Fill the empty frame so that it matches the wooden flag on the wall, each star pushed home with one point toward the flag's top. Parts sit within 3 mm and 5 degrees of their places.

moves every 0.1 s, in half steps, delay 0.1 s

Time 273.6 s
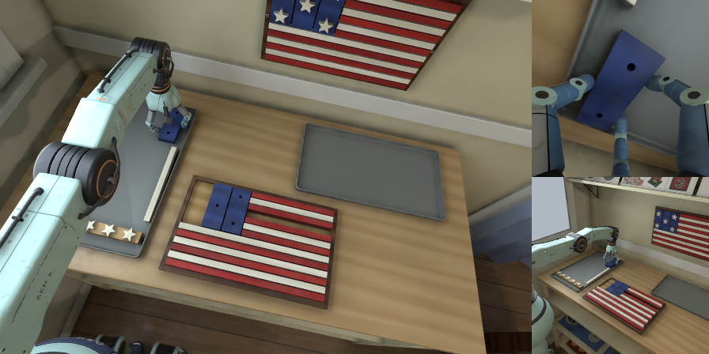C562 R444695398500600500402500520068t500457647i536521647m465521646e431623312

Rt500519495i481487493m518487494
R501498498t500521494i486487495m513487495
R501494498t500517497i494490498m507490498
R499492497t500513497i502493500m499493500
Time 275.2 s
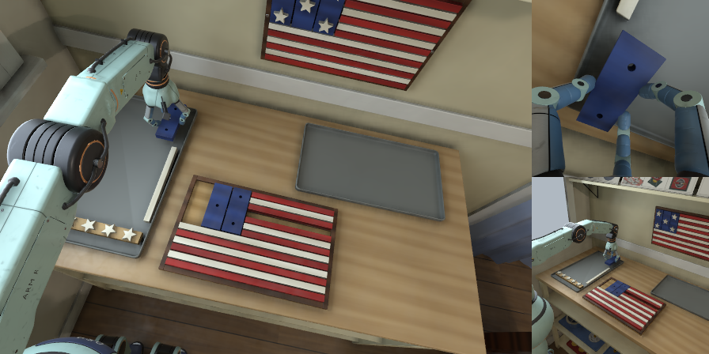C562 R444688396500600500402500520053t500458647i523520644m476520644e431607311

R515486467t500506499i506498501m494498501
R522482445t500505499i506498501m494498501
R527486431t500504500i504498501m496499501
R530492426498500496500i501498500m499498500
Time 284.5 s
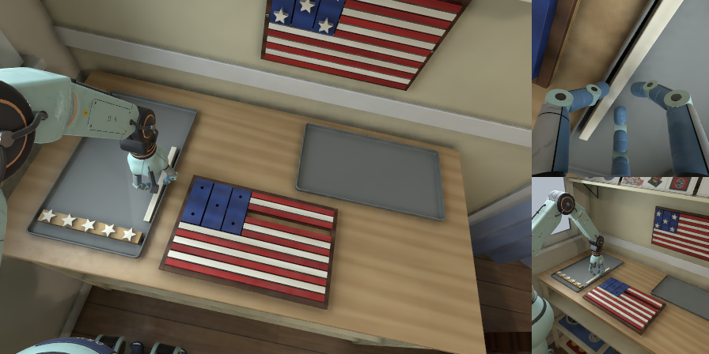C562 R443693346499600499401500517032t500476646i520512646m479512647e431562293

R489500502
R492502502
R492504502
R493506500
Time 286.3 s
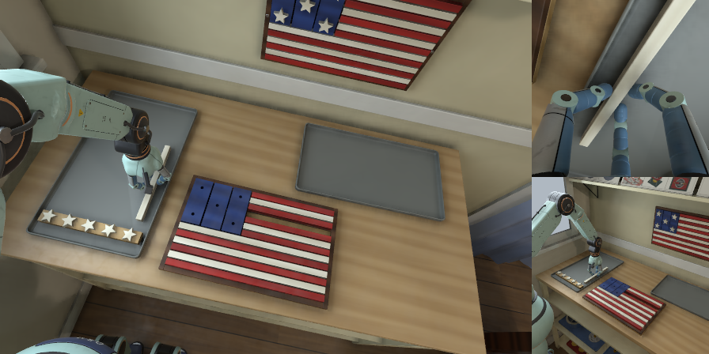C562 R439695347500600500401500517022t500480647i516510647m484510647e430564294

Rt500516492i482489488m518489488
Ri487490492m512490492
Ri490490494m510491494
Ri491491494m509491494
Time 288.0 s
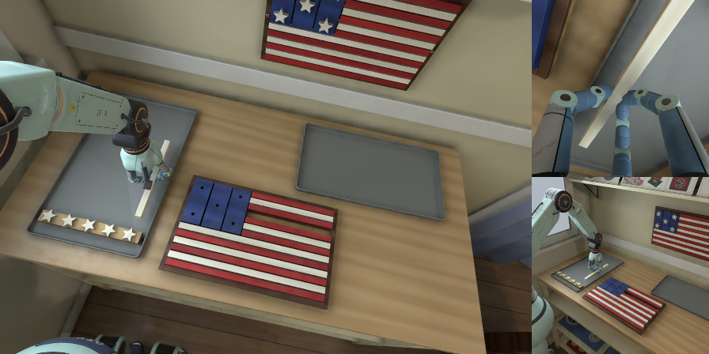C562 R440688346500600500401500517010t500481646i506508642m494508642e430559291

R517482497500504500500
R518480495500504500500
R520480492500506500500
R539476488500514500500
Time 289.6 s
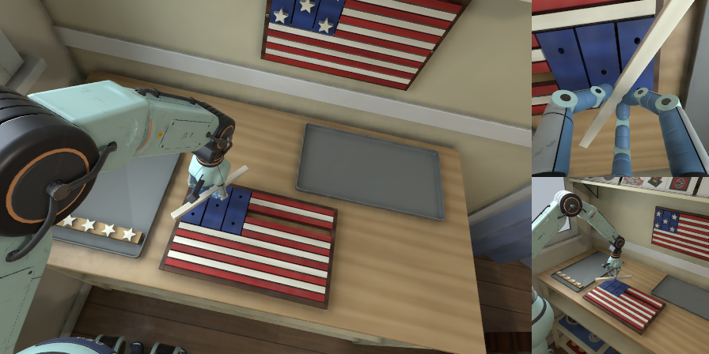C562 R484681334495600496439500579010t500481646i506508642m494508642e453560282

R560502485497532501500
R562502484499534502500
R560500482499534502500
R558500481497532501500
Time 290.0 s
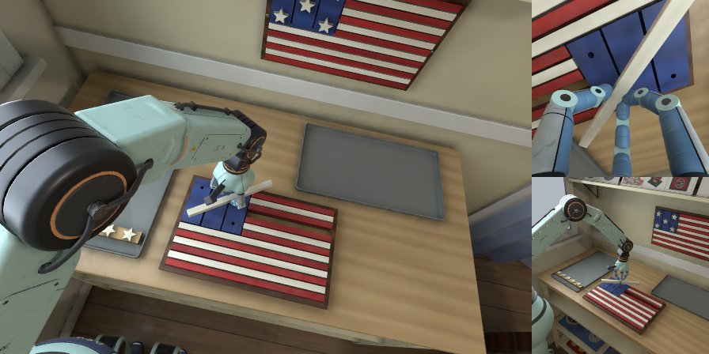C562 R498681331492600496461500592010t500481646i506508642m494508642e460563281

R560502482497532501500
R560502482497532501500
R560500482497534501500
R560500482497534501500
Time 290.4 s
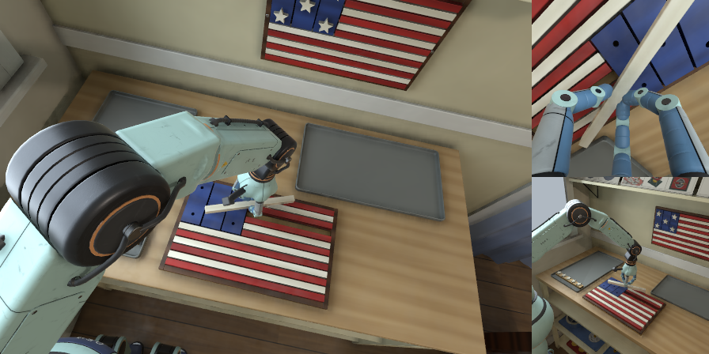C562 R509681327491599496482502598010t500481646i506508642m494508642e466566279

R560500482497532501500
R560500482497532501500
R562500484499532502500
R567508482500528500500
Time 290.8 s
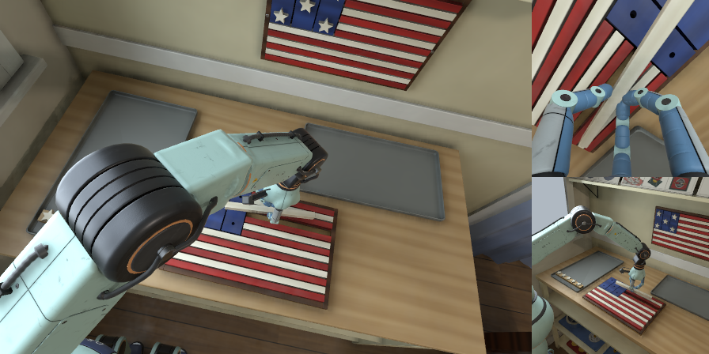C562 R524681323488599497510504599010t500481646i506508642m494507642e475573276

R567518482498522499500
R547520488498512499500
R522516496500504500500
R507508497
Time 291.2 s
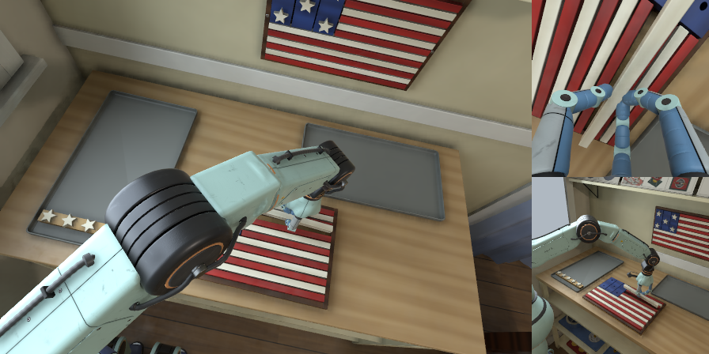C562 R534685320488599497521505598010t500481646i506508642m494507642e482581275

hold
hold
R499502502499498502500
R501504503498498503500
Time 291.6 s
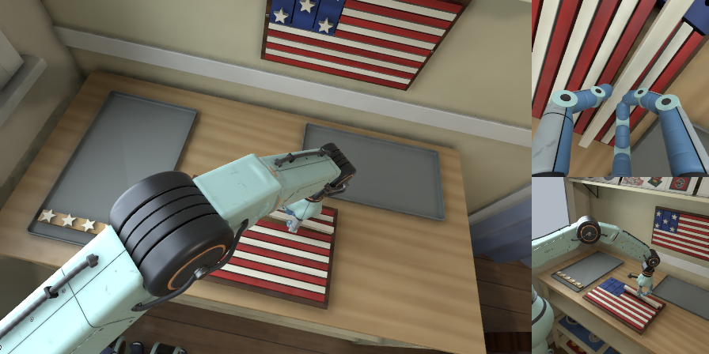C562 R534685320487599497520505598010t500481646i506508642m494507642e482581275

R502510501
R501516498497500501500
R498518499497500501500
R499516502
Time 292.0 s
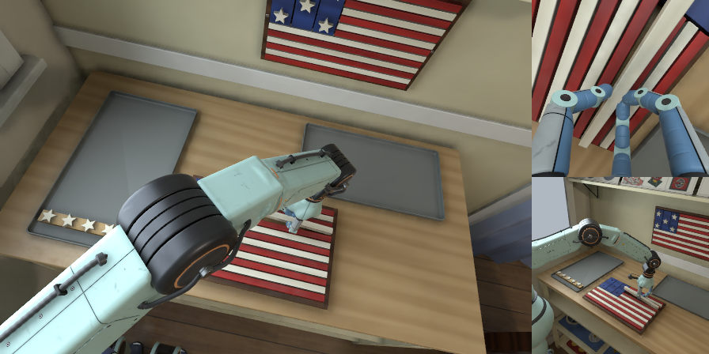C562 R535688320486599496520507598010t500481646i506508642m494507642e483584276

hold
hold
hold
R499502497
R501502496497500501500
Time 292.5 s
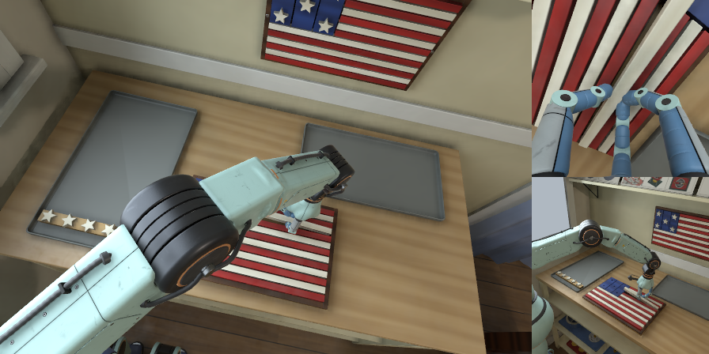C562 R535689320486599495520507598010t500481646i506508642m494507642e483585276

R501502498
R502504501500500500500
R502506501
hold
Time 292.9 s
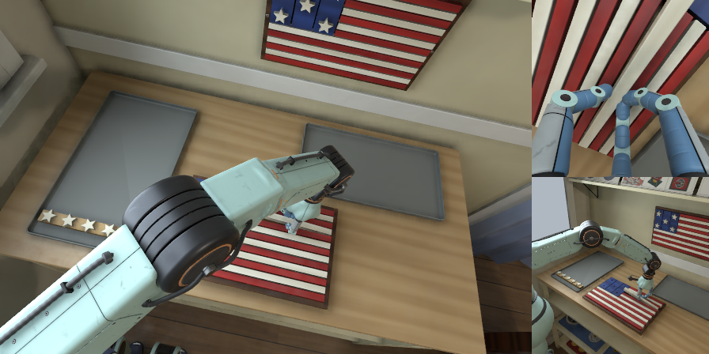C562 R535690320486599494520508598010t500481646i506508642m494507642e483586276

R500502500
hold
hold
R503500499
R503498499
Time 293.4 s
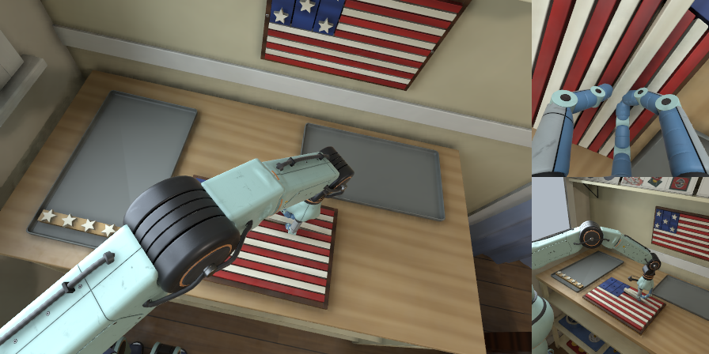C562 R535691320486599495520508598010t500481646i506508642m494507642e483587276

R503498499
R504500498
hold
hold
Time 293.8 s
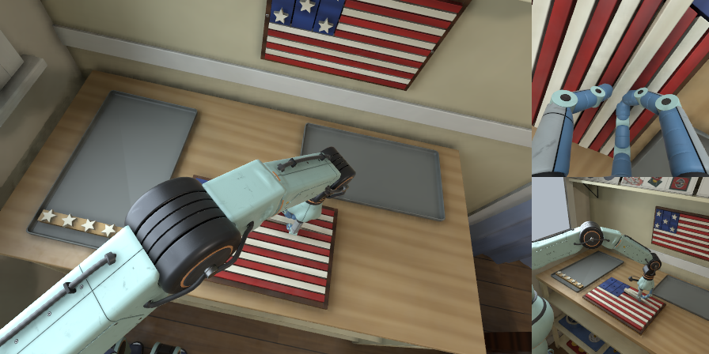C562 R535690319486599495520508598009t500481646i506507642m494508642e484587276

hold
R502498501500502500500
hold
R502500501
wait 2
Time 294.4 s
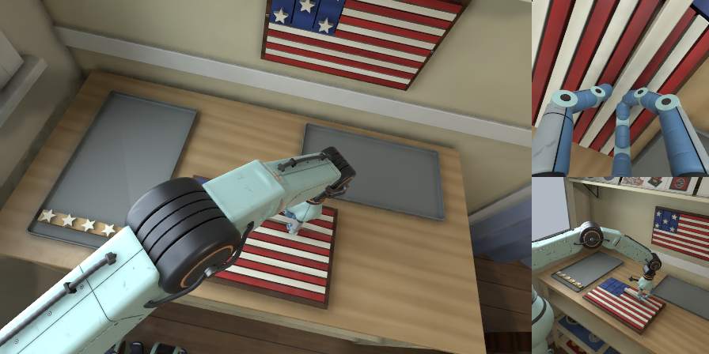C562 R536690320486599495521508598009t500481646i506507642m494507642e484587276

Rt500512495i493493495m507493495
Rt500504499i498498499m502498499
Rt500499500i501501500m499501500
Rt500497500i503502500m497502500
Rt500496499i503502500m496502500
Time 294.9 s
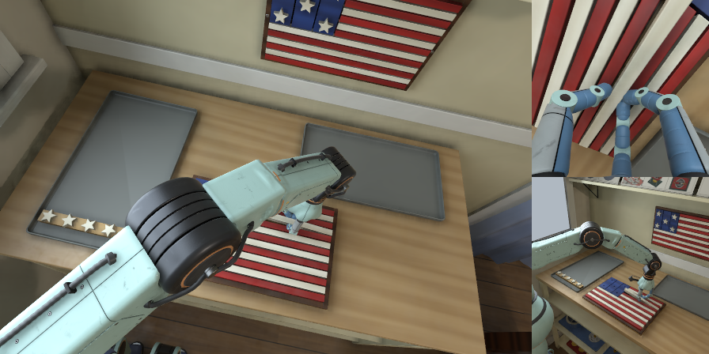C562 R536690320486599495521508597014t500478647i508509643m493509643e484587276

hold
Rt500499500i506502502m494502502
Ri508502503m492502503
Ri508502503m492502503
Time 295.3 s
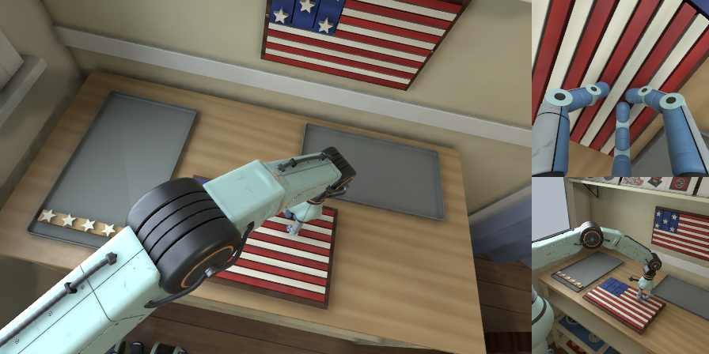C562 R536690320486599495521508598022t500476646i513511644m487511644e484587276

R500498500i506501502m493501503
R500496500m493502503
R500496500m493502502
hold
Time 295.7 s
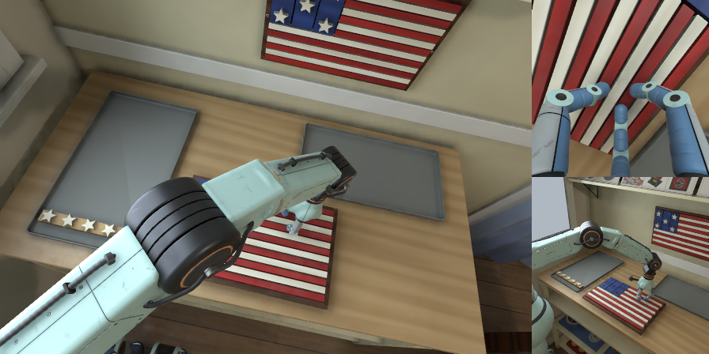C562 R536689320486599495521508598029t500476646i519512646m481511646e484587276

R500498500m496501501
Rm497501501
Rm499500500
Rm501500500
Rt500495500i505503500m497502500
R500496500i506503500
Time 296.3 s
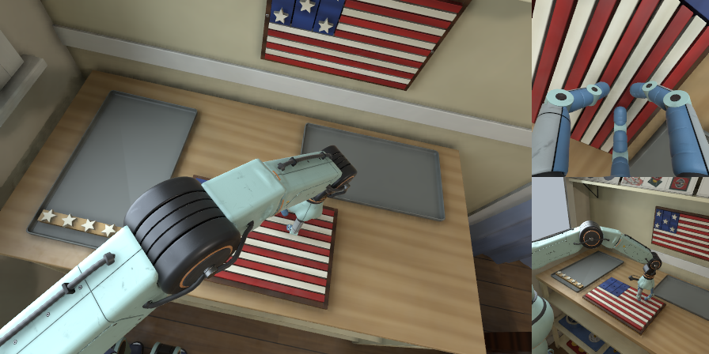C562 R536689320486599495521508598031t500476646i519512646m479512647e484586276

R500492500
R497488501m498501500
R493484500
R475474498501502498500
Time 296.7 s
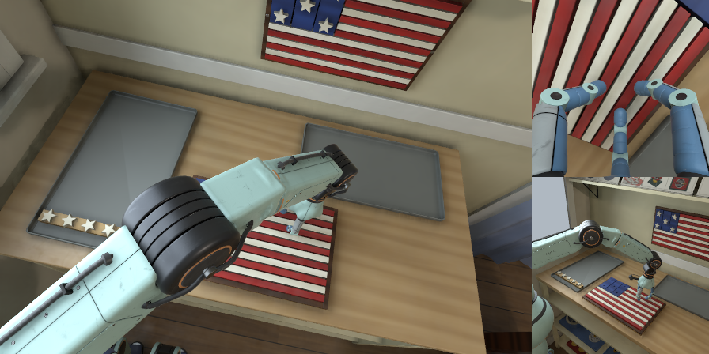C562 R535687320486599495521508598041t500471646i524515646m475514647e483584276

R455466496
R432476493501502498500
R417490490502502497500
R409498489
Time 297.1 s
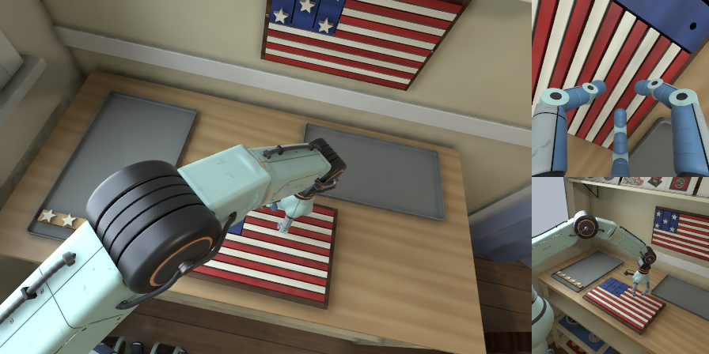C562 R524682319488599496522507597041t500471646i525515646m475514647e474570275

R410502490499502497500
R412504491499502497500
R411502493501502498500
R411500493501502498500
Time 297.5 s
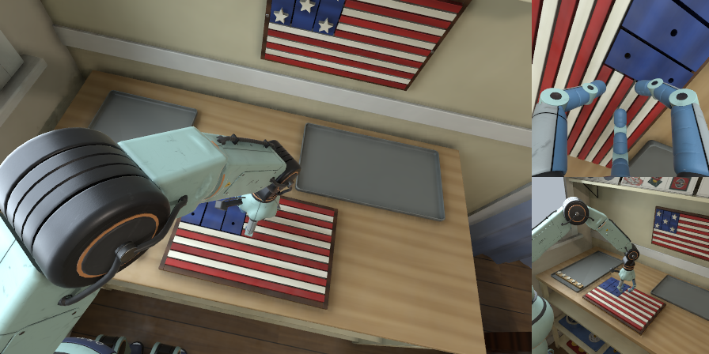C562 R504682317491600497524505597041t500471646i525515646m475514647e463559274

R412498491499502497500
R412498491499502497500
R412498491502502497500
R411498489502502497500
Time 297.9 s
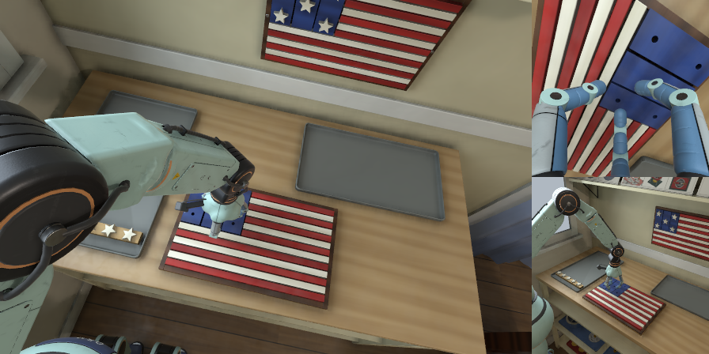C562 R487682315493600498525504597041t500471646i525515646m475514647e455553274

R412498487501502498500
R416498489501502498500
R415498491499502497500
R415500491499502497500
